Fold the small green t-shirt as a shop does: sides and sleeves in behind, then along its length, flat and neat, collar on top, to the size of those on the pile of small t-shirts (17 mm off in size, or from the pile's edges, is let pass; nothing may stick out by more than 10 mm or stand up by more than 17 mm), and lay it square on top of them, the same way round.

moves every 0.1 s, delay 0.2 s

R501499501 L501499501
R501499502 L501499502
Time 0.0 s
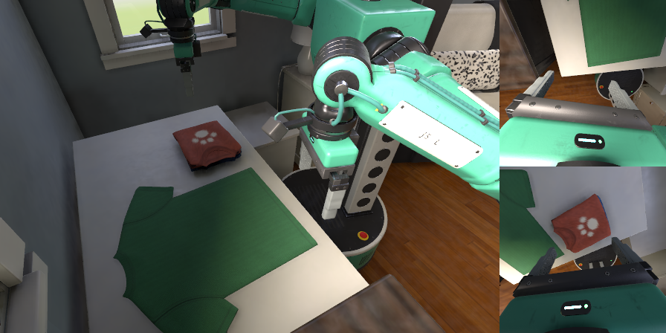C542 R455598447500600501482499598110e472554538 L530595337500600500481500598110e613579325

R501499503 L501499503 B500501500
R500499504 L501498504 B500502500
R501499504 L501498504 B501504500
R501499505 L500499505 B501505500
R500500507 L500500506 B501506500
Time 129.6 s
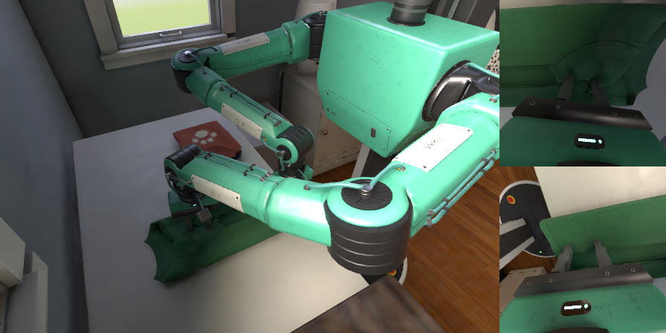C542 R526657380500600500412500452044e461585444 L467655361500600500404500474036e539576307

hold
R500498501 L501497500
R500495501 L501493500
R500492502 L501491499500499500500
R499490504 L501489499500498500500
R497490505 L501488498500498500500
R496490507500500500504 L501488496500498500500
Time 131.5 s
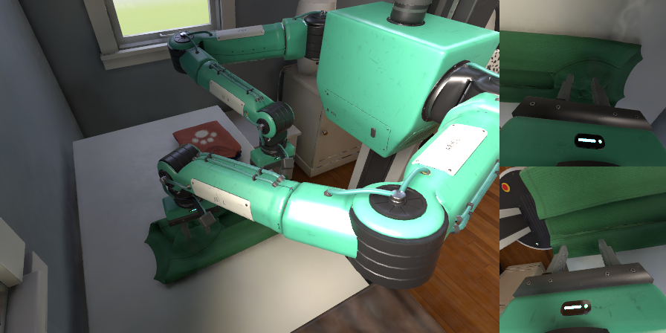C542 R515650396500600500412500452062e455580465 L469648350500600500408500462036e545572301

R497508505 L502509497500498500500
R498508504 L501509498500498500500
R499507502 L501508499e498502502
R500506501e501501498 L501506500500499500500
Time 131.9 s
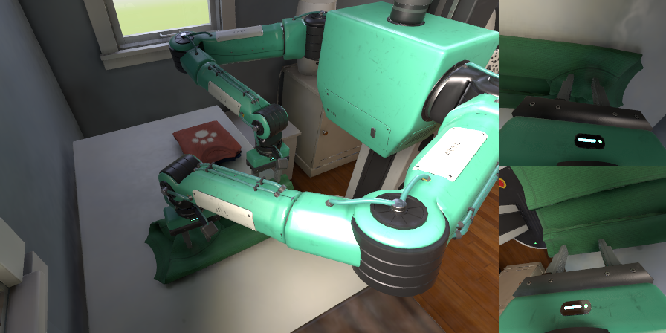C542 R512654399500600500412500452062e455582470 L469653348500600500409500459036e546576300

Re501500498 L501503500
hold
hold
hold
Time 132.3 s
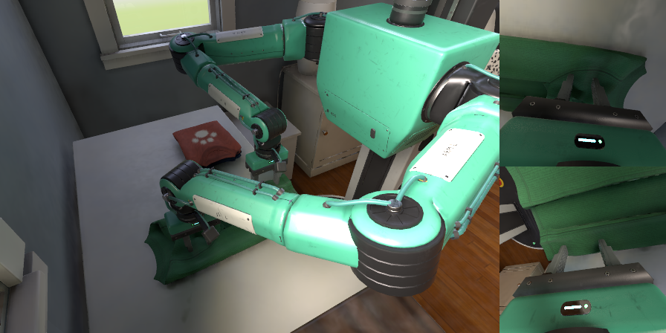C542 R512656400500600500412500452062e455583470 L469655347501600500409500458036e545575300

hold
hold
L500499501
hold
L501500501
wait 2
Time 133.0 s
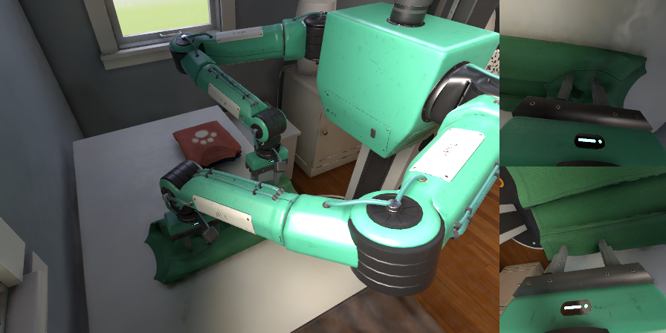C542 R512656400500600500412500452062e455583470 L469655348501600500409500458036e545575300

hold
R501498500500503500500 L501497501500503501500
R501495500500506500500 L501495501500505501500
R500493500500508499500 L501493500501507501500
R499492500500509498500 L502492500501509501500
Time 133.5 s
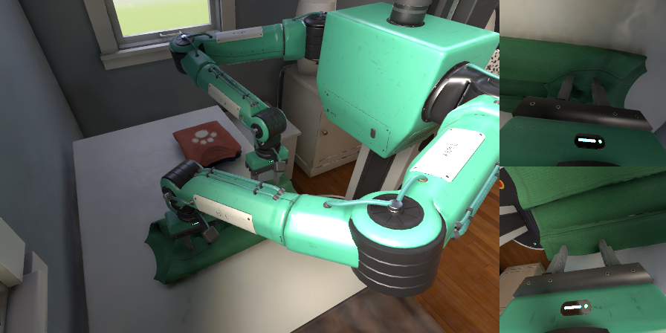C542 R512656400500600500411500455062e455583470 L469654348500600500408500460036e546575300

R497491499500511498500 L504491500500510502500
R496490498499512498500 L506491500500511502500
R495490497499513498500 L507491501501513502500
R493491497500514498492 L508492501501514502496
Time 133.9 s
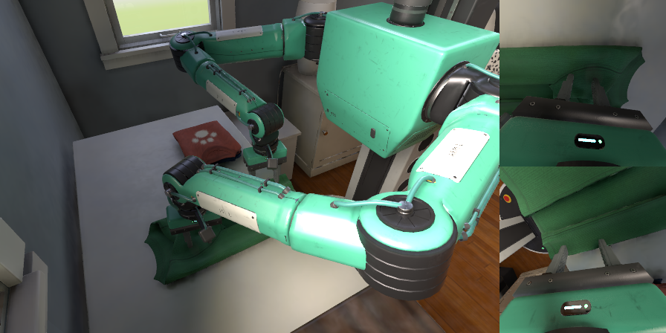C542 R511652399503600499404503471062e455582473 L470651348498600501403498476036e548574298

R490491496500515498500 L510492500501514503500
R488491495499516498489 L512492500501515503492
R487493495499516498500 L515493500501516502500
R485494494499517498492e500497509 L516494501501516502496e512495492
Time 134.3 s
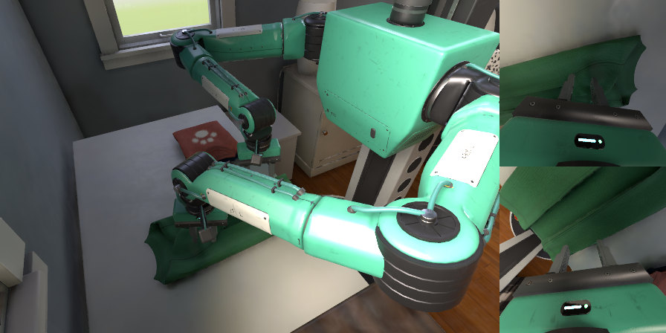C542 R506648397506600497400506494045e454581477 L474648348494600503400494497027e552573294

R484495493499517497500e500497508 L517495501501516503500
R483496493499517497491 L519496501501517503495
R482498493499518497500 L519498501502517502500
R482499492499518497492 L519499501501517502495
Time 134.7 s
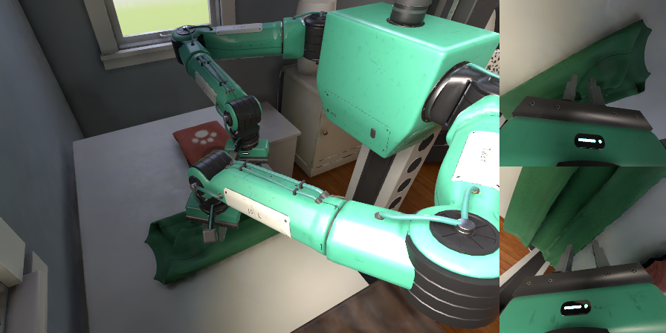C542 R500646395509599494402509516029e454580480 L480646348492599506402491519018e557571290

R482500492499518498500 L519501501501517503500
R482502492499518498492 L519502501501517503496
R483504492499517497500 L518503501501517503500
R485504493499517497495 L517504501501517502500
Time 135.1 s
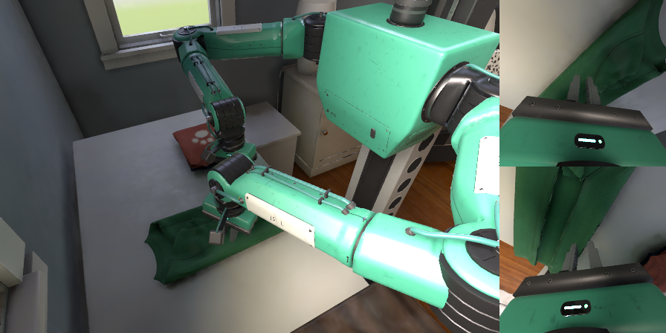C542 R491646391510599490410514542013e454581483 L488646348490599510411486544008e564572285

R487505493499517498500 L515505501501516502500e511503494
R488506493499516498500 L513506501501515502500e509502495
R491507494500515498500 L512507501501514502500
R492508495500514498500e500503500 L510507501501514502503
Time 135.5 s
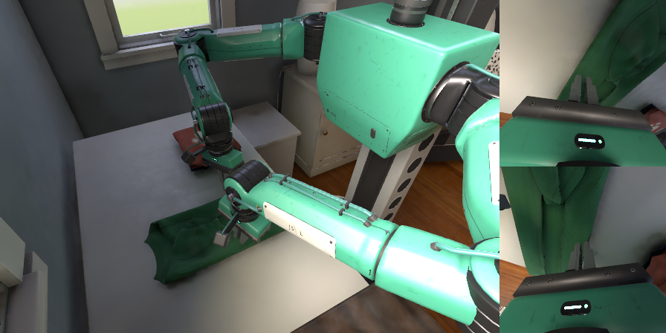C542 R484649388512598486427518566005e455585485 L496649348489598514427482566008e571574281

R495508495499513498500 L508507501501513502503
R496507496499513498500 L506508501501512502497
R498507496499511498500 L504508501501510502500
R499507497499510499500 L503507501501509502500
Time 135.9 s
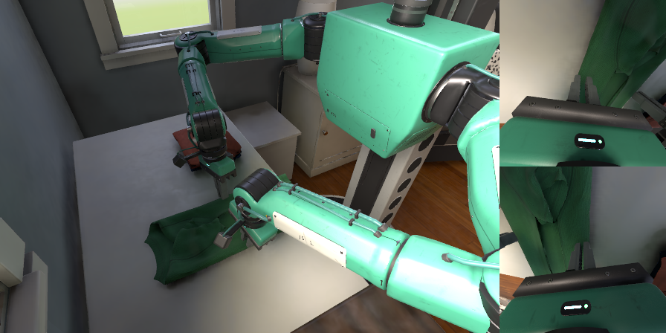C542 R481653385512598483443521579005e455587485 L499652349489598518443479579005e574576280

R501506498500508499500 L502506500500508502500
R501505499500506499500 L502504500500506501500
R501503499499504500497 L501502501500503500500
L501501501500501500500
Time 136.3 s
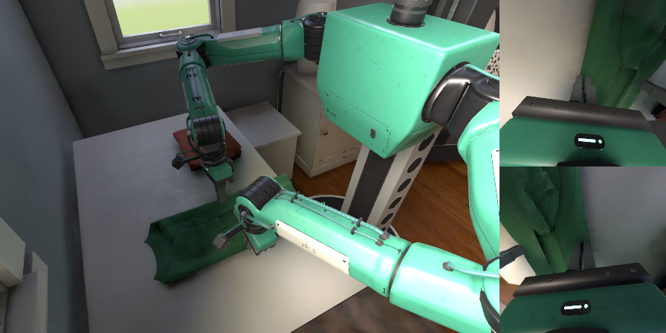C542 R481656384511598481453522585005e455589485 L500655349489597520452478585005e575578280

R501500501500500500505
R501499501500500500507 L501499500
hold
hold
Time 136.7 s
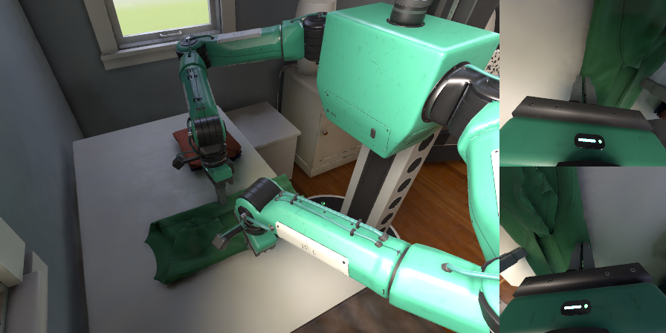C542 R481656384511597480455523586007e455589485 L500656349490597520454477586005e575579280

hold
hold
hold
hold
hold
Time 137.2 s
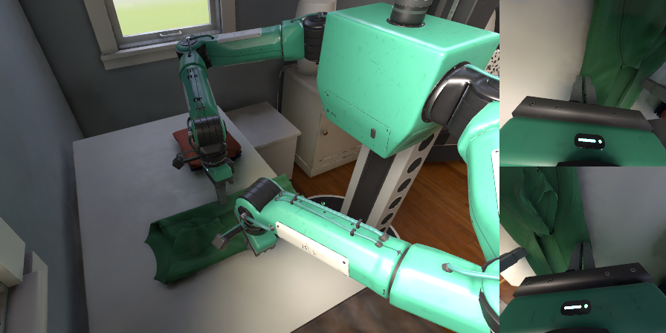C542 R481656384511597480455523586004e455589485 L500656349490597520454477586005e575579280

R500496500501500499500 L500495500500500499500
R500491500502499498500 L500491500501500498500
R500488500502499498500 L500488500501500498500
R499487499502500498500 L499487499501500497500
R496485498502500497500 L496486498501500496500
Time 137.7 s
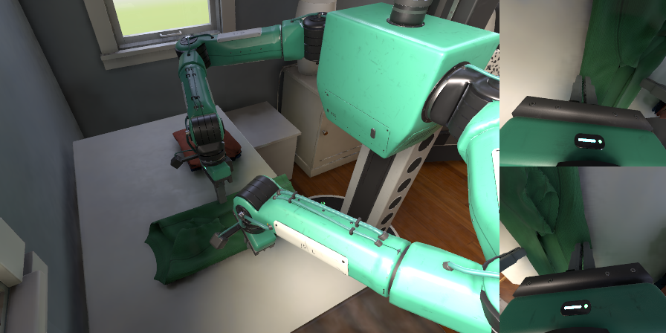C542 R481653384513598482455522586004e455588484 L500653348492597521453478586005e575577280

R493485497503500496504 L493486497501501495504
R490486495504500496500 L490486495501501495500e489492505
R488487493504499496505 L487487494502500495504
R484488492503499496500 L483489491502500495500
